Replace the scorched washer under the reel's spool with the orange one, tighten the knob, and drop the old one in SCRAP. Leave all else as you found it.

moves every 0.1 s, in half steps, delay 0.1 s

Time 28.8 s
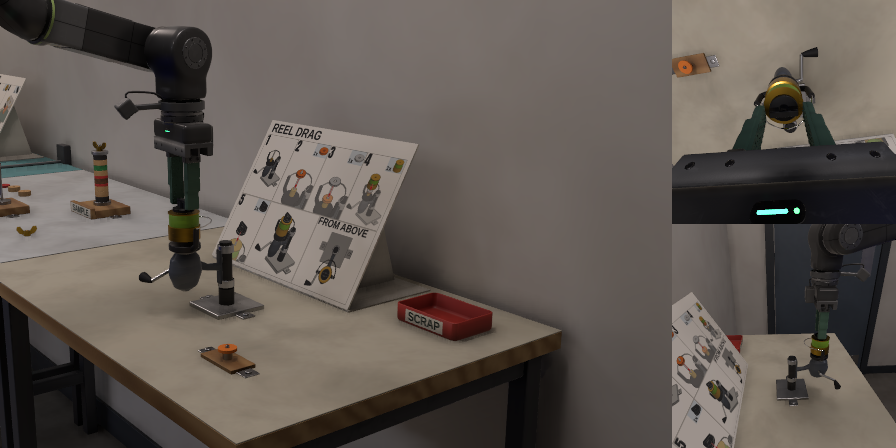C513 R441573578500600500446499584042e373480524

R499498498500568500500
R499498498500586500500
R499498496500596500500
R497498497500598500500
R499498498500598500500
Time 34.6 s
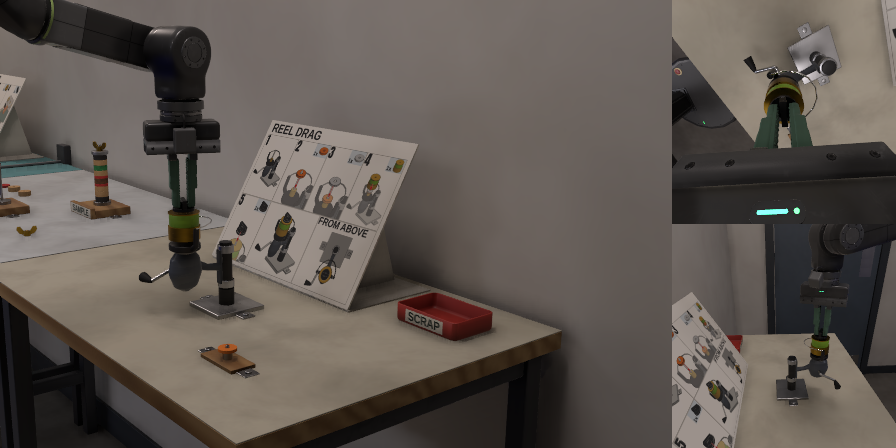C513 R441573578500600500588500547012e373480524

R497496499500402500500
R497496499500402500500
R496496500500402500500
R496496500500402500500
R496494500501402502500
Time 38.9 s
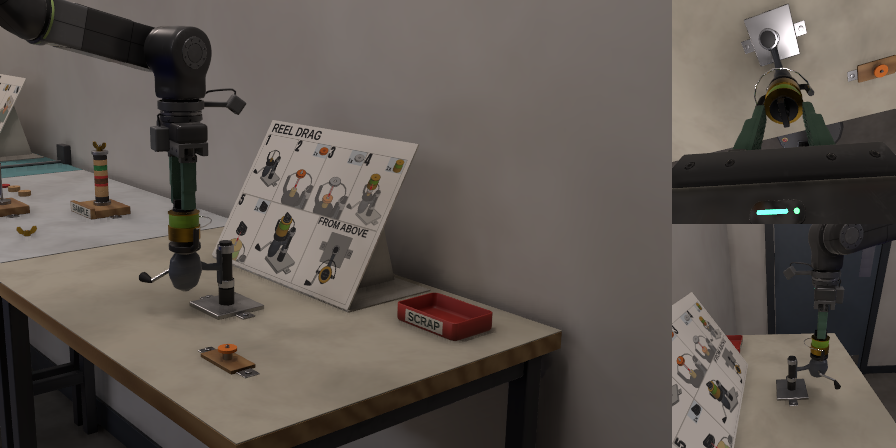C513 R441573578500600500531500405042e373480524

R499498498500598500500
R499498496500598500500
R499498496499596498500
R499498496499594498500
R497498499502578499500
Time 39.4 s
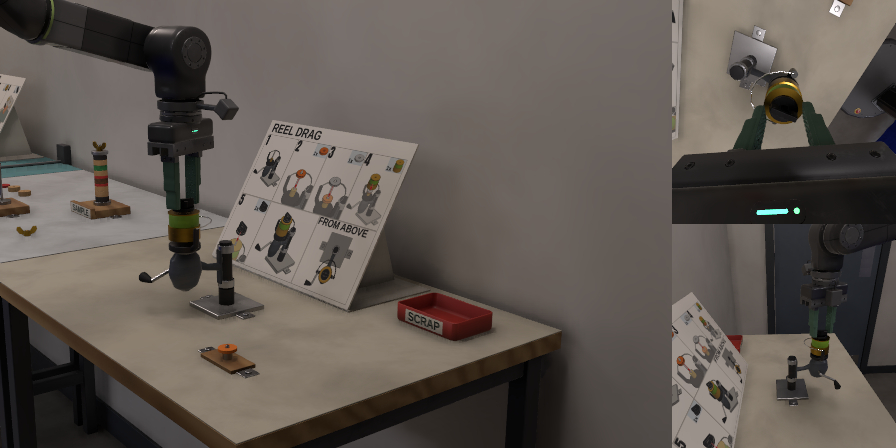C513 R440573578500600499444499417042e373480524

R499498498502556499500
R499498498500530500500
hold
hold
hold
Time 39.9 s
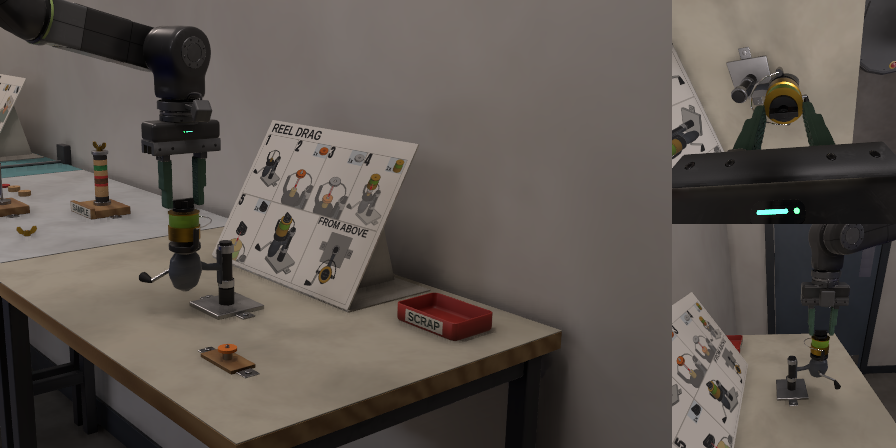C513 R440573578500600499419500441042e373480524

R499498496500500500460
R499498496500500500460
R499498498500500500460
R499498496500500500469
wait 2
R497498497500488500500
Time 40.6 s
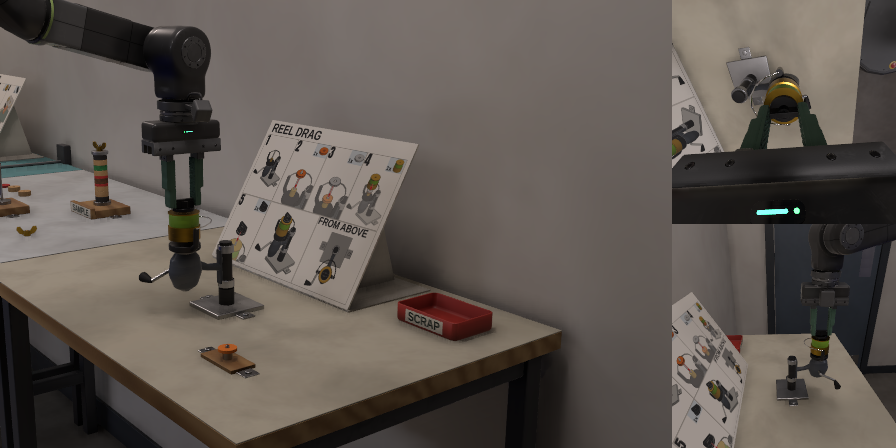C513 R440573578500600499419500441031e373480524

R497498497500470500500
R497498497500446500500
R497498497500422500500
R499498496500406500500
R499498498500400500500
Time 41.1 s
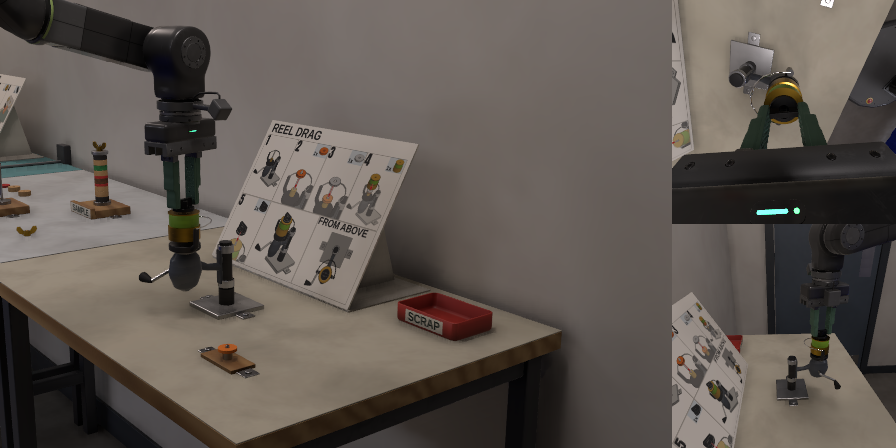C513 R440573578500600499462500407031e373480524

R499498498500402500500
R499498498500402500500
R499498498500402500500
R499496498500402500500
R499496498500402500500
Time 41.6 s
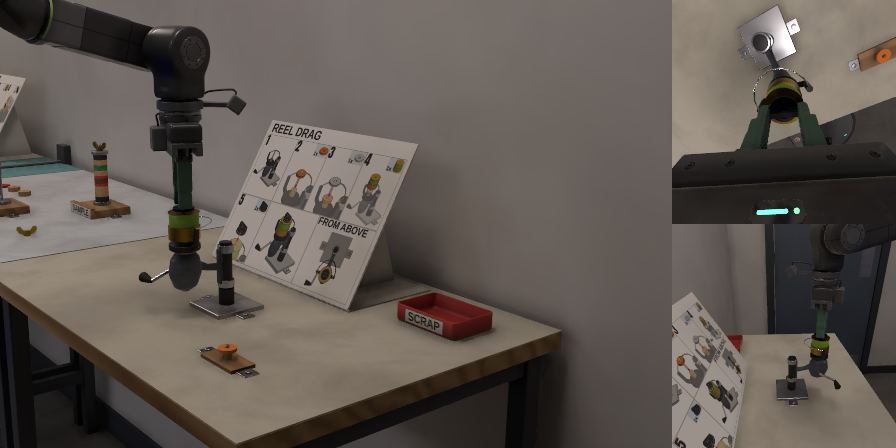C513 R441573578501600500550500413031e373480524

R499496498500402500500
R497496499500402500500
R497496499500402500500
R497496499500402500500
R497496499500402500500
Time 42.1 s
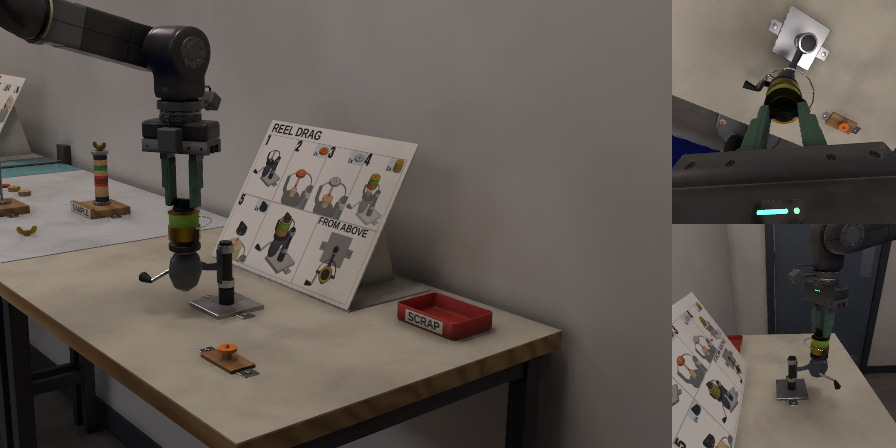C513 R441573578501600500599500486031e373480524

R497496499500402500500
R497496499500402500500
R497496499500402500500
R497496499500402500500
R497496499500402500500
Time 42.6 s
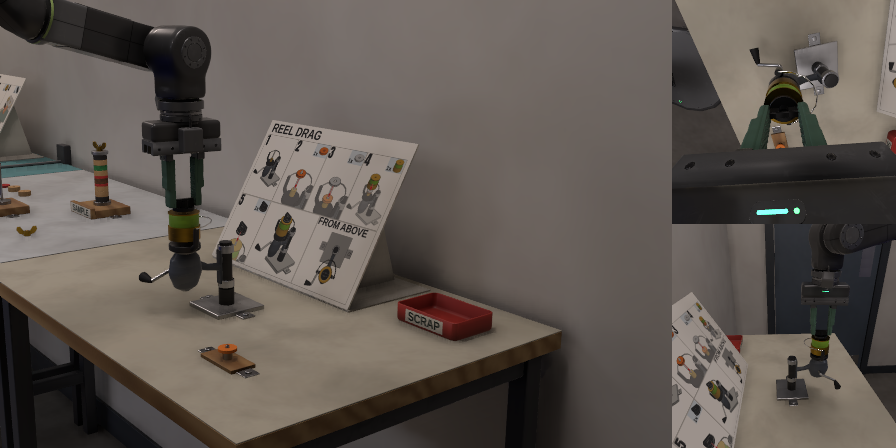C513 R441573578500600501578500563031e373480524

R497496499500402500500
R497496499500402500500
R497496499500402500500
R495496498500402500500
R495496498500402500500
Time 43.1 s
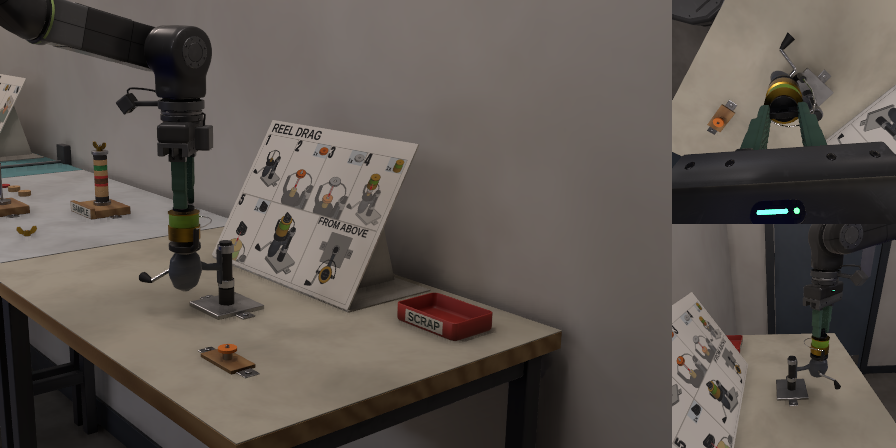C513 R441573578500600500490500599031e373480524

R495496498500414500500
R497496497500432500500
R497496497500456500500
hold
R497496497500496500500
